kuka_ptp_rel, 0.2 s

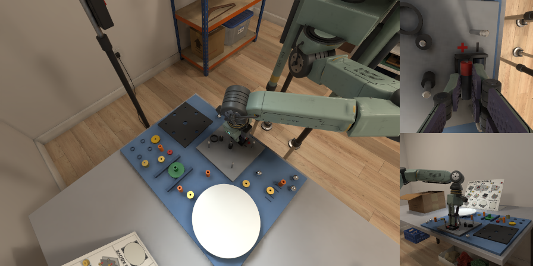R joints -59 109 88 124 61 89 29, 561 -29 60, -24 1 -97, -97 2 24, 13. Torso joints 555. Base. Camera 894 138 666, -34 -40 -85, -71 70 -4

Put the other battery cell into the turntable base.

PTP_REL {A1 0.21, A2 -0.16, A3 0.36, A4 0.09, A5 0.30, A6 -0.27, A7 -0.18}
GRIP(9.5)
